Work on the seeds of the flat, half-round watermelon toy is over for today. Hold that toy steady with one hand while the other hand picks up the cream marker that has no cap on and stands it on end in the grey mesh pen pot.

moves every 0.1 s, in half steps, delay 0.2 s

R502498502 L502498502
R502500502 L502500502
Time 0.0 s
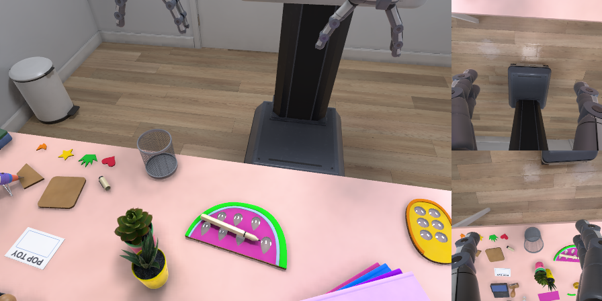C548 R458574415501600500598500479126t500425646i512574647m488574647e472519435 L567582397500600501402500518126t500575645i512426647m488426647e578525420

R502510502e500512500 L502510502e500512500
R500522502e500524500 L500522502e500526500
R500534502e500538500 L500536502e500538500
R500544502e500546500 L500546502e500548500
R502550502e500552500 L502550500e500550500
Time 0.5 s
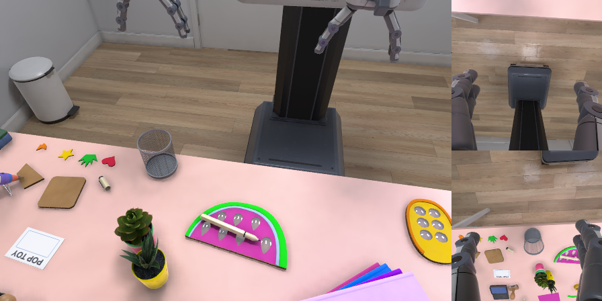C548 R458579416501600501598499479126t500425646i512574647m488574647e472524435 L567587397500600501402500518126t500575645i512426647m488426647e578530420

R502548502e500550500 L502546500e500548500
R502544500e500548500 L502546502e500548500
R500544500e500548500 L500546502e500548502
R500546502e500548500 L500546502e500548500
R500540502e500544500 L500540502e500542500
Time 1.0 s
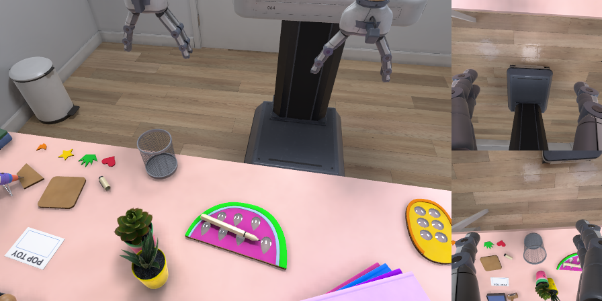C548 R458592415501600501598499479126t500425646i512574647m488574647e472536435 L567600397500600501402500518126t500575645i512426647m488426647e578543420

R502542502e500544500 L502542502e502546500
R502542502e500546500 L502544502e500546500
R502542502e500544500 L502542500e500544500
R500538500e500540500 L500538500e500540500
R500538500e500542500 L500538502e500542500
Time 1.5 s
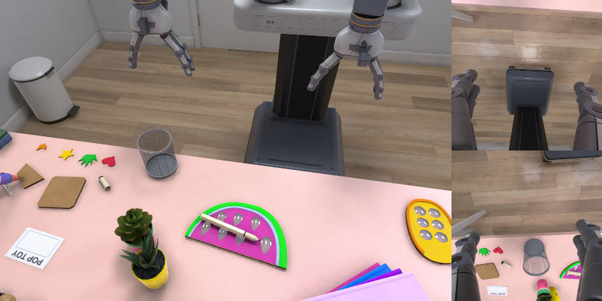C548 R458603416501600501598499479126t500425646i512574647m488574647e472548435 L567611397500600501402500518126t500575645i512426647m488426647e578554420

R502542502e500546500 L500542502e500546502
R502544502e500546502 L502544502e500546500
R502538502e500540500 L502538502e502542500
R500526502e500532500 L502528502e500532500
R500514502 L500514502
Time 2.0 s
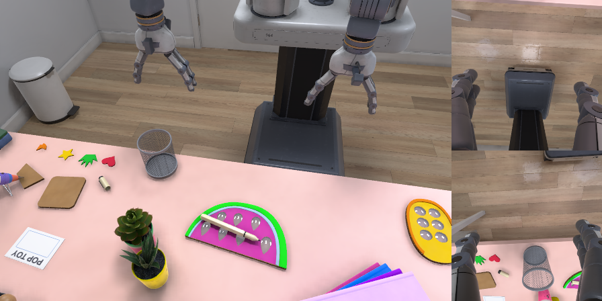C548 R458614415501600501598499479126t500425646i512574647m488574647e472559435 L567622397500600501402500518126t500575645i512426647m488426647e578565420

hold
hold
hold
L502500500
hold
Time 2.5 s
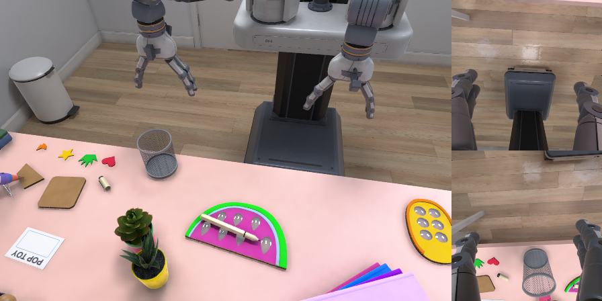C548 R458616416501600501598499479126t500425646i512574647m488574647e472561435 L567624397500600501402500518126t500575645i512426647m488426647e578568420

R504498500t500508500i500492500m500492500 Lt500492500i500509500m500509500
R506496498500498500500t500512500i500488500m500488500 L500498500498502500500t500488500i500512500m500512500
R510496495498496502500t500511500i500489500m500489500 L500496496496504502500t500489500i500511500m500511500
R513496491498494502500t500509499i500490499m500490499 L499496490496504502500t500491500i500511500m500511500
R521494487498492504500t500507500i500489500m500489500 L499496484494506504500t500493500i500511500m500511500
R525492482498490504500t500506500i500489500m500489500 L497496480492508505500t500494500i500511500m500511500
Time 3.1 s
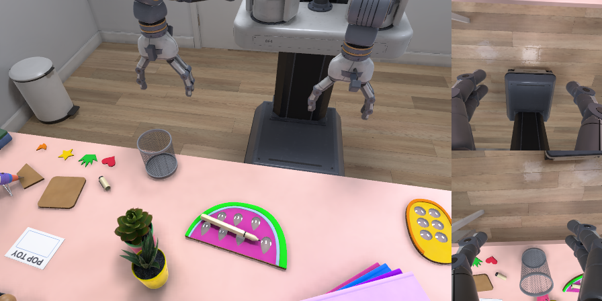C548 R459616414500600500598500482105t500438646i512560647m488560647e474561435 L567624396499600499402499520105t500562646i512440647m488440647e578568419

R531492478498488504500t500506500i500488500m500488500 L497494478490512507500t500494500i500511500m500511500
R532492474498486504500t500507500i500489500m500489500 L494494474488514507500t500494500i500511500m500511500
R536492470496484506500t500507500i500489500m500489500 L494494470488514507500t500493500i500511500m500511500
R538492466496482506500t500508500i500488500m500488500 L492494466486514507500t500492500i500511500m500511500
R542492461496480506500t500509500i500488500m500488500 L490496465485516509500t500491500i500512500m500512500
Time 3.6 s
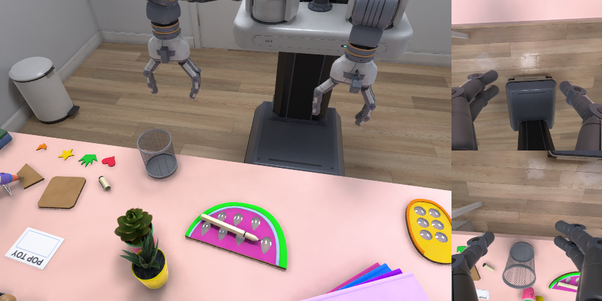C548 R467615408496600498600504493078t500448646i512543647m488543647e482560431 L565623390494599491405496530079t500552646i512457647m488457647e580567418

R543492455495480508500t500509500i500488500m500488500 L490496463485518511500t500491500i500512500m500512500
R543492453495478508500t500509500i500489500m500489500 L487496461483520511500t500491500i500512500m500512500
R543494449495478508500t500510500i500495500m500495500 L485494457483520511500t500491500i500513500m500513500
R543496445495476508500t500512500i500496500m500496500 L483496455481520511500t500489500i500511500m500511500
R542496441495474508500t500512500 L483498451481522511500t500488500i500506500m500506500
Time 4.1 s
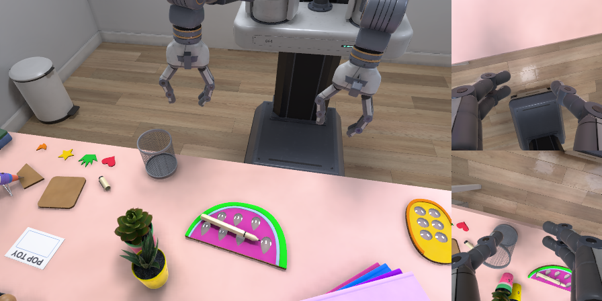C548 R477613396490599493599511511049t500461646i512527647m488527647e493559423 L562623379483596480411494546048t500539646i512474647m488474647e582568415

R540496439495474508500t500503499i500495499m500495499 L481500451481522511500t500487499i500504499m500504499
R538498437495474508500t500513496i500488497m500488497 L477500451481522511500t500487499
R538500437495474510500t500505499i500497499m500497499 L477500451479522513500t500492498i500508498m500508498
R536502436495472510500t500513497i500493498m500493498 L477502451479524513500t500497500i500501500m500501500
R534504436495472510500t500497502i500506502m500506502 L475504452479524513500t500494498i500504499m500504499
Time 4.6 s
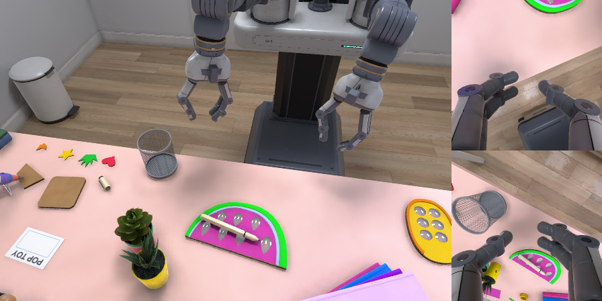C548 R487613380484598486593520532025t500477644i512519645m488519645e504560413 L556623366469590469423495563022t500522645i512482646m488482646e584571408

R532508436495472510500 L473504452479524513500t500484494i500510496m500510496
R530510436495474510500 L473506454479524513500t500499501i500498501m500498501
R526510438495474508500i500503500m500503500 L473508456479522511500
R522512442495474508500 L471508458481522511500
R522512444493474508500 L469508460481522511500t500504501
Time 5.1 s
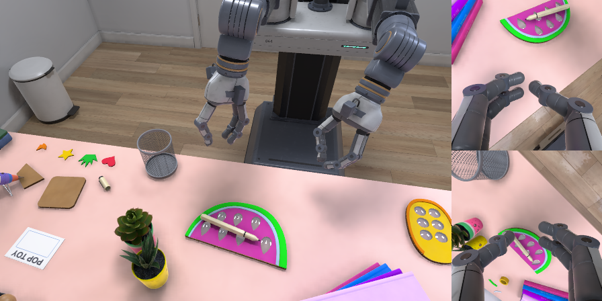C548 R495616363480596478580529552033t500474646i512524647m488524647e512563401 L549625353452579462438500579013t500516644i512485646m488485646e586578400

R523514448493474510500 L471510462481522513500
R519516451495474508500 L472512466481522513500i500499500m500499500
R515516455495476508500 L474512468481520511500
R511518459495478508500 L472514470483520509500
R512518463495478508500 L472514474485520509500
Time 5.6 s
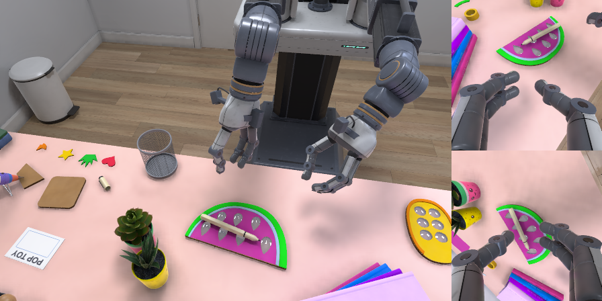C548 R500621349479593469564537567034t500474646i512525646m488525646e517568393 L541628342437567461454509588021t500520645i512482647m488482647e587587391

R510518467496480506500 L473514478485518511500
R508516471496482506500 L477514481487516509500
R506516476496482506500 L479514483487514509500
R507516480496484506500 L481512485488512507500
R507514482496486504500 L483512487490512507500
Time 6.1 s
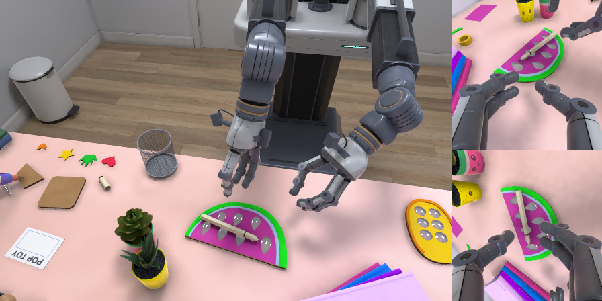C548 R502626341479590463549543576034t500474646i512525646m488525646e518573389 L534632336427557463467517593021t500520645i512482647m488482647e586595383

R505512486496490504500 L485510491492510506500
R503510490498492504500 L490506493492508505500
R502506494498494502500 L492504497494506502500
R502502496498494502500 L494502498496504502500
R500500500
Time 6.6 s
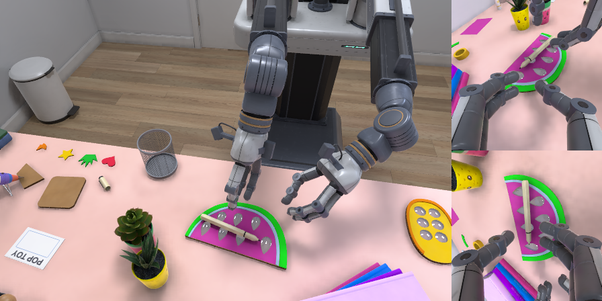C548 R503629337479589459540546579034t500474646i512525646m488525646e519577387 L530634334421551466474523594021t500520645i512482647m488482647e585601379

L500498500
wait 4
L500496502
R500494502 L500494504
hold
hold
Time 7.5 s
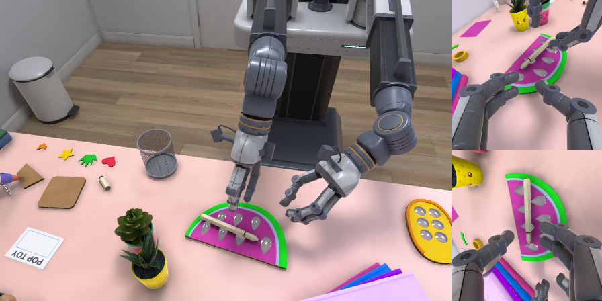C548 R503630337479588458539547580034t500474646i512525646m488525646e519577387 L530635333421551466474523594021t500520645i512482647m488482647e585601379

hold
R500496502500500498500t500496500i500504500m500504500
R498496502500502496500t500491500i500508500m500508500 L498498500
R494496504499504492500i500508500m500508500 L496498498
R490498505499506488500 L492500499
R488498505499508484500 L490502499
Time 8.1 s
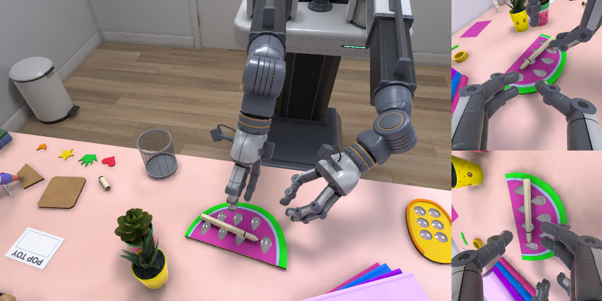C548 R503629337481589458540546579044t500469646i512530647m488530647e517577387 L529635334421550466474523594021t500520645i512482647m488482647e585601379

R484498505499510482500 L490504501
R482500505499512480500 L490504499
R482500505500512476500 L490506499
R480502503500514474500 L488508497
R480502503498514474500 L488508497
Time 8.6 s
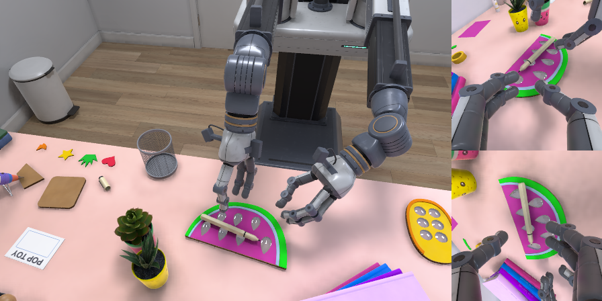C548 R500630338491591459553539575051t500465646i512533647m488533647e509576387 L527636333421551466474523594021t500520645i512482647m488482647e583603378

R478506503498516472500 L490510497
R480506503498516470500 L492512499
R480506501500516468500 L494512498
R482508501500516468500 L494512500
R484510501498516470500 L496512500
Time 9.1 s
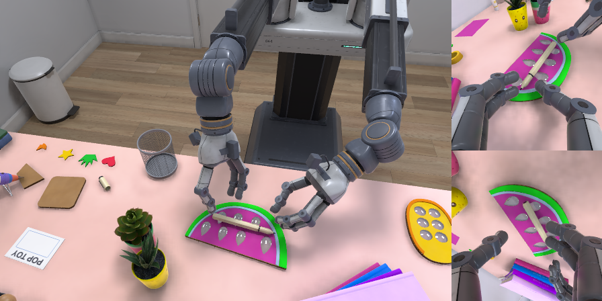C548 R495632338508591458571524566051t500465646i512534647m488534647e495578387 L524639332421551466474523594021t500520645i512482647m488482647e580606377

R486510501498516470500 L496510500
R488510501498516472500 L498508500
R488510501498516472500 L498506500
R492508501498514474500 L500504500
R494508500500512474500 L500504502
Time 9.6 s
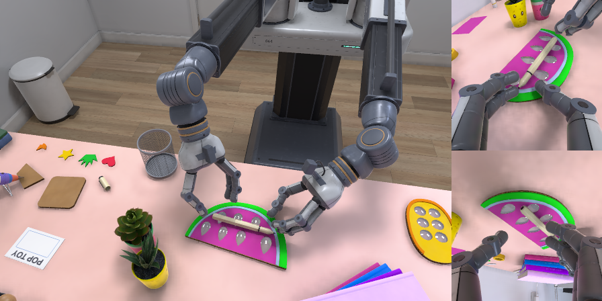C548 R491635338526586455583504555051t500465646i512534647m488534647e484584389 L523643331421551466474523594021t500520645i512482647m488482647e579608376

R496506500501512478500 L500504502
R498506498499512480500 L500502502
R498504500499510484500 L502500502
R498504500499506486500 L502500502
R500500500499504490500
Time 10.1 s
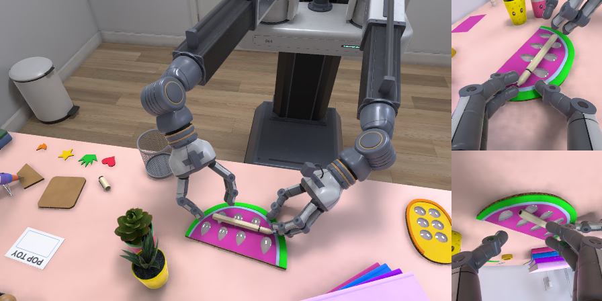C548 R490637337537579452588486545051t500465646i512534647m488534647e477589390 L523644331421550466474523594021t500520645i512482647m488482647e579610376

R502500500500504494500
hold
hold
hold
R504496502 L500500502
